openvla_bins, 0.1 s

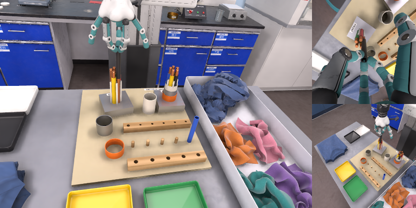R -121 -183 636, -10 77 63, 4 64 -77, 10, tips 0 -13 146, 89 -29 145, 8 11 146, -8 11 146, -89 -29 145. Camera 548, 11 -77 -63

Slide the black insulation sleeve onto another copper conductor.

128 129 129 128 128 128 0 128 128 128 128 128 128 128 128 128 128 128 128 128 128 128
